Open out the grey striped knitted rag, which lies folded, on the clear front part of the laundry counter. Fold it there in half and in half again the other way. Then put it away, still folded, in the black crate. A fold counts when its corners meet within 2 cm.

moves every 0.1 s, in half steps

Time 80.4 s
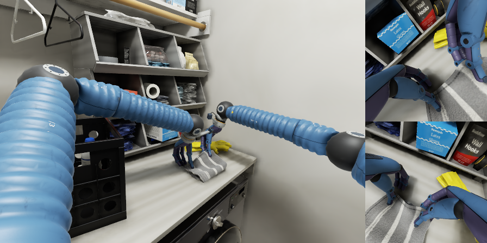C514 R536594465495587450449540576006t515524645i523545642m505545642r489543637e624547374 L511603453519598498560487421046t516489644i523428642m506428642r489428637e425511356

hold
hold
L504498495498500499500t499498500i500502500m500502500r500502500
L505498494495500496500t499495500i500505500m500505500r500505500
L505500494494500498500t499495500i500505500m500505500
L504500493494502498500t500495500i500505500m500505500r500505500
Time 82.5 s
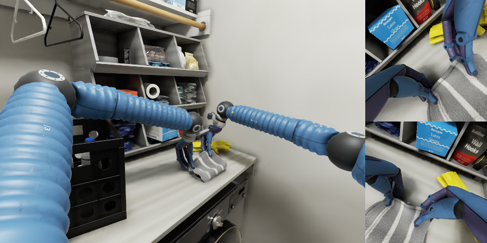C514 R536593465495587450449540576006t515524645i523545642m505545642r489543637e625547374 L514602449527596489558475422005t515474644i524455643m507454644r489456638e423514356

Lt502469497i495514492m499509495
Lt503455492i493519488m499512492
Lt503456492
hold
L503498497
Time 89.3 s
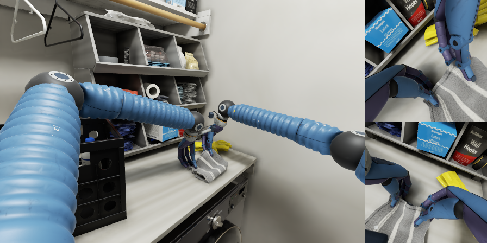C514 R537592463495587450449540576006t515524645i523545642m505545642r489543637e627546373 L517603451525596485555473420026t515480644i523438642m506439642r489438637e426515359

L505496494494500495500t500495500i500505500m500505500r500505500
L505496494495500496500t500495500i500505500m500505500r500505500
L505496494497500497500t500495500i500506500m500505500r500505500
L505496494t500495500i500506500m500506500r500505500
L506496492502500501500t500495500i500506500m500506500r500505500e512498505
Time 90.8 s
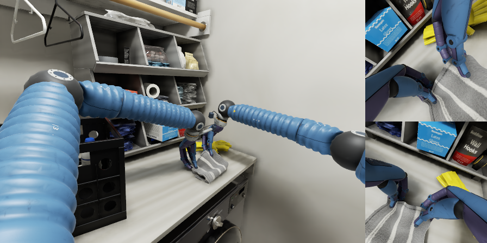C514 R537592463495587450449540576006t515524645i523545642m505545642r489543637e627546373 L518602449526595484554471421002t514471644i525457641m505453643r489457638e426514358

Lm500513493
hold
L502492494501500498500
R504496495499500502500 L500482490504500493500
R505494494499500504500 L499474486505500488500
R505492494498500506500 L496468483505500488500
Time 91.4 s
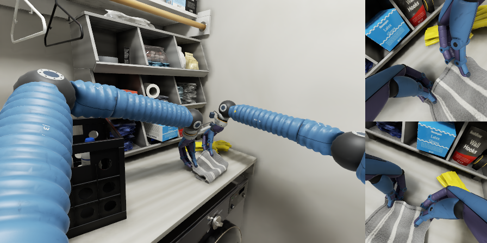C514 R537592463493586450448540575006t515524645i523545642m505545642r489543637e628546373 L518599448532594486552470420001t514471644i525457641m506453643r489458638e423514356

R505490494 L498466483500500490500
R507490495 L500466484496502492500
R507490495 L501468486494502495500
R507492495 L502470488494502495500e498498499
R505494494 L500476490
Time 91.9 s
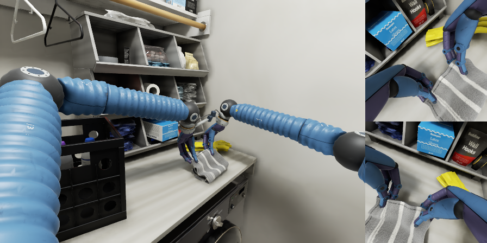C514 R538590462492586449447540575006t515524645i523545642m505545642r489543637e629546373 L518591445537591482549464421001t514471644i525457641m506453643r489458638e418513353

hold
hold
hold
hold
R513478487505502504500 L509474492503502503500
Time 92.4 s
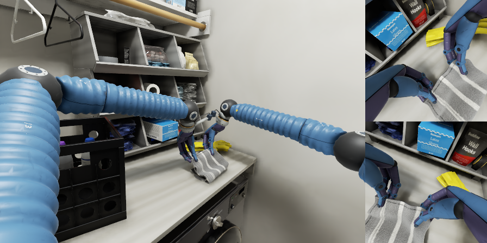C514 R538590462492586449447540575006t515524645i523545642m505545642r489543637e629546373 L518590444537591482549464421001t514471644i525457641m506453643r489458638e417512352

R525458476511506509500e557486484 L517448486508502506500
R534442468517508514500 L522428482512502510500
R531436469517508514500 L522422482514502511500e520458491
R521432484515506513500 L515420494514502509500e520458491
R507430501514506509500 L505422507512500507500t505457491e519464492
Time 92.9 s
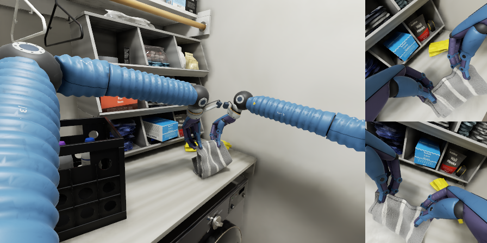C514 R544575457480591463449523583006t515524645i523545642m505545642r489543638e648540367 L521572442530595492550477416001t513470644i525457641m506452644r489458638e420502349

R497430513512506507500 L496428515509498508500m499515492e519472495
R492428519511504506500 L492426519509498508500e519474495
R489428522509504505500i494479488 L489424520511498506500i493518490e519474495
R489428522507504504500 L492426519509498505500m498516491e518480497
R488428524507504504500 L489426522507498504500i493519490e521482499
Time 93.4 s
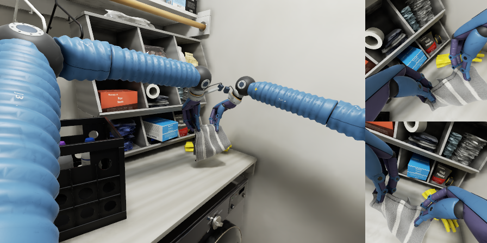C514 R541557464474592471452513587006t515524645i523545642m505545643r489543638e646533366 L519554448525597500552486416000t512469644i522456642m506452644r489458638e424493346

R487430525507502504500r501494497 L490432525506498505500i495520489
R489444522 L489442522t506458492
R492460516m501488493 L493456518503500503500
R496476507502502501500 L495478509
R500488500t502542493 Lt506458491m499517491
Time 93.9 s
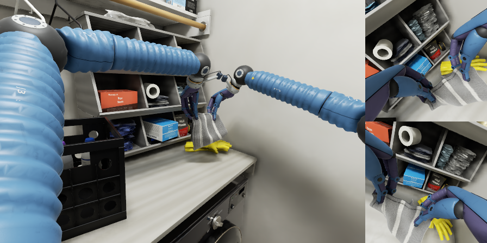C514 R539547469473593474453510587006t515525645i524545642m508545643r489542638e638528368 L516544454523597502553490416000t512469644i523457642m506452644r489458638e427490345

Rt502542493i493478488 L503496497
hold
hold
hold
Rt502543494
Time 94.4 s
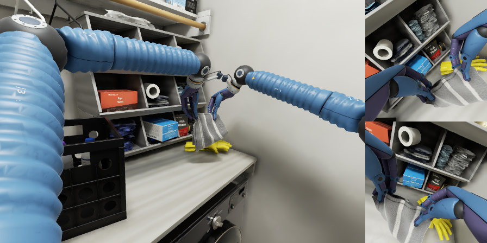C514 R539547469473593475453510588006t515524644i524545643m508545643r489542638e638528368 L517543454523597503553490416000t512466644i523456642m502455643r489458637e427490345

hold
hold
Rm497487493
Rt502543492
hold
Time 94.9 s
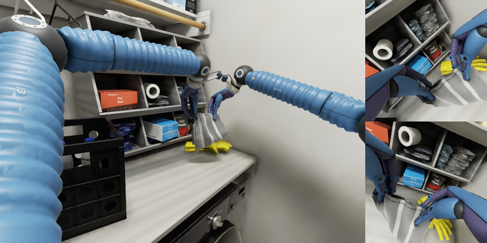C514 R539547469473593475453510588005t515525645i524545643m504545643r489542638e638528368 L516544454523597503553490416000t512466644i523456642m502455643r489458637e427490345

hold
Rt503543493i493478488
hold
hold
hold
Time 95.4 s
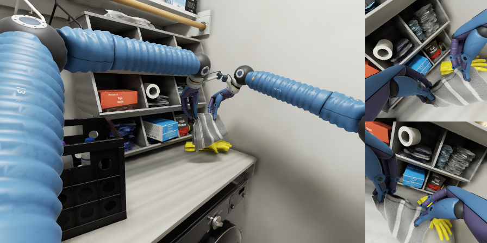C514 R539547469473593475453510588006t515524645i524544643m504545643r489542637e638528368 L516544454523597503553490416000t512466644i523456642m502455643r489458637e427490345

hold
hold
hold
hold
hold
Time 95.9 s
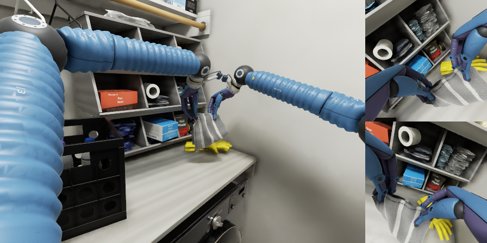C514 R539547469473593475453510588006t515524645i524544643m504545643r489542637e638528368 L516544454523597503553490416000t512466644i523456642m502455643r489458637e427490345

hold
hold
R502516494 L502516494
R504538493 L504540493e500516513
R505560494 L505560494e500522516
R506568492 L505566494e499526517
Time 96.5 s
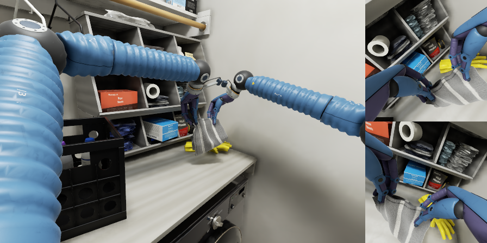C514 R539554468472593475453510588006t515524645i524544643m504545643r489542637e641531368 L517551453523597503553490416000t512466644i523456642m502455643r489459637e426492346

R509574489 L506570489e498530519
R509564486 L507566488e499528517
R508554484 L511556483e503524515
R512546482 L511546480e504520514
R515542479 L513540477e504518514
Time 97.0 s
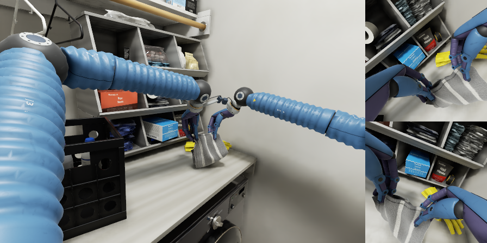C514 R541572466473593475453510588006t515524645i524544643m504545643r489542637e648540367 L519568450523597503553490416000t512466644i523456642m502455643r489459637e424497349

R517538476 L516536477e507516514
R516532477 L518534478e510514513
R514526480 L515526481
L507512488
R502502494
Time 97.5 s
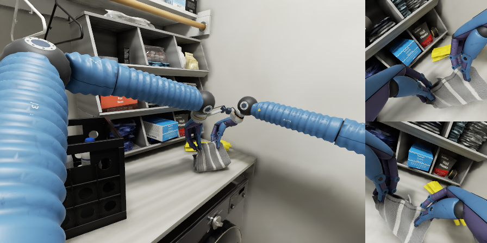C514 R544580461472593475453510588006t515524645i524544643m504545643r489542637e655544365 L522577446523597503553490416000t512466644i523456642m502455643r489459637e425499350

hold
hold
hold
hold
hold
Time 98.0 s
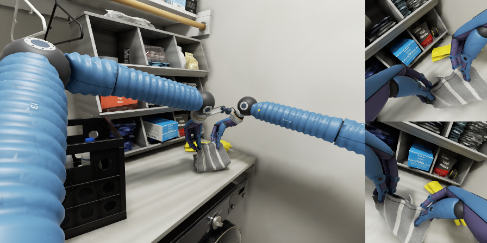C514 R544580461472593475453510588006t515524645i524544643m504545643r489542637e655544365 L522577446523597503553490416000t512466644i523456642m502455643r489459637e425499350

L506504489
L510512482
L512516479
L511518483
L509520486
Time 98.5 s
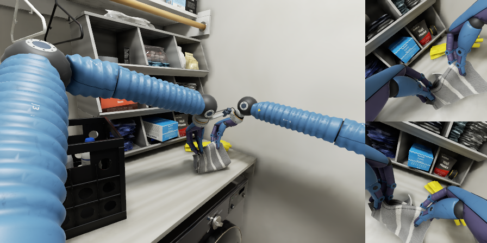C514 R544580461472593475453510588006t515524645i524544643m504545643r489542637e655544365 L524580443523597503553490416000t512466644i523456642m502455643r489459637e425500350

L507518488
L505510491
hold
hold
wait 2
L501496496i494520489m503513493
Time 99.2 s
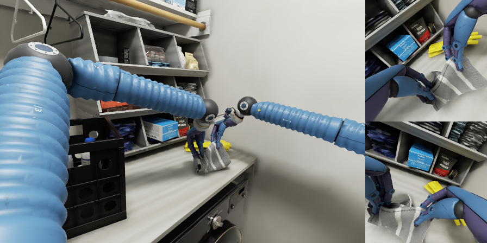C514 R544580461472593475453510588006t515524645i524544643m504545643r489542637e655544365 L525583441523597503553490416000t512466644i523456642m502455643r489459637e425501351

L502496494t504475497i497509494m503505496r500494500
L505494494t503502501i500488499m502488499r500482501
L505490494t502521500i500475500m502475500r500477501e507498504
L502482494t503529500i500478500m502480499r500476500e509494502
L501476496t501523499i499481500m502483499r500486499e507494501
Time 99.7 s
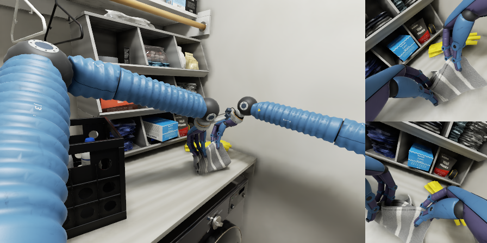C514 R544580461472593475453510588006t515524645i524544643m504545643r489542637e655544365 L526582441523597503553490416034t515482645i523434642m506433643r489435638e425499350

L500472497t500508499i500493500m501495499r500493499
L499470502t500501500i500498500m500498499
L496472505t500499500
L494478508t500499500m500501500
L492484509m500501500
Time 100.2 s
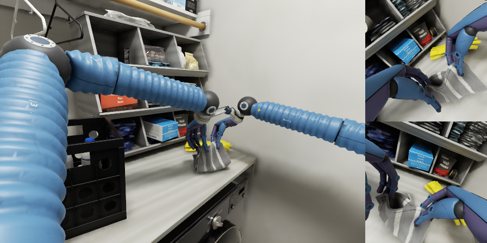C514 R544580461472593475453510588006t515524645i524544643m504545643r489542637e655544365 L525576442523597503553490416048t515490644i523428642m506427642r489428637e425498349

L492488509
L495492506
L495496503
hold
hold
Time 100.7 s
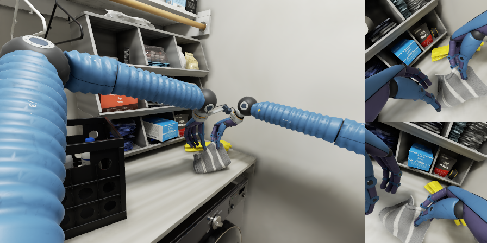C514 R544580461472593475453510588006t515524645i524544643m504545643r489542637e655544365 L523575444523597503553490416047t515489644i523428642m506428642r489428637e425498349

hold
hold
hold
hold
R505496491507500504500 L497494495
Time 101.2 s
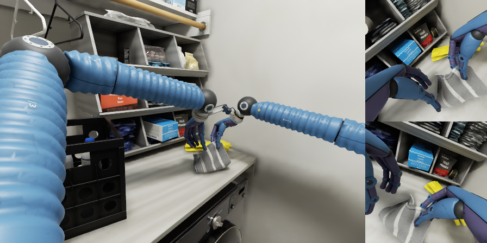C514 R544580461472593475453509588006t515524645i524544643m504545643r489542637e655544365 L523575444523597503553490416047t515489644i523428642m506428642r489428637e425498349

R508496484516500508500 L491492492
R513498475524500512500 L485490487
R515500469530500514500 L481490485e488500493
R517502467533500517500 L479490485e486500491
R517504467533500517500 L478492489e485504493
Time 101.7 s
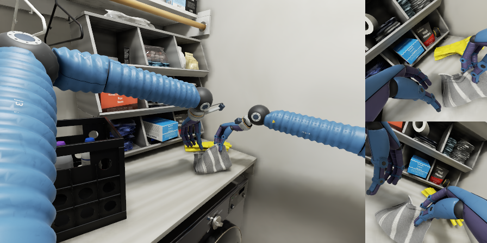C514 R547581456461592499453482586005t515525645i524545643m504545643r489542638e670548358 L518573441523597503553490416047t515489644i523428642m506428642r489428637e421497346

R514508470529500516500 L478492492
R510508475525500513500 L481492495
R507506482520498511500 L485492496
R504502485512498507500 L490494497
hold
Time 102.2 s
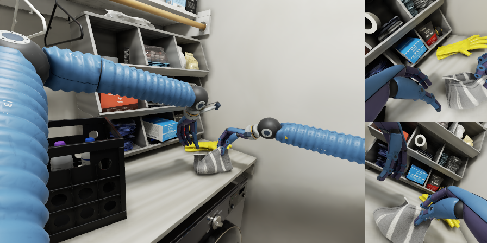C514 R549583452453587514455462581005t516525645i524545643m504545643r489543638e682554351 L515572441523597503553490416047t515489644i523428642m506428642r489428637e417498344

R499496494502500501500 L497496497
R500498497
hold
hold
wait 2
R497496497
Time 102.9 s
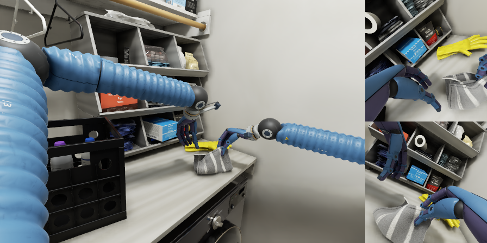C514 R549583452453587515455462581005t516525645i524545643m504545643r489543638e682555350 L514572441523597503553490416047t515489644i523428642m506428642r489428637e417498344

R495496496
L497496497
hold
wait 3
Rt502538494i494480488m501490493r501496498
Rt501523498i497493494m502499496r500505499
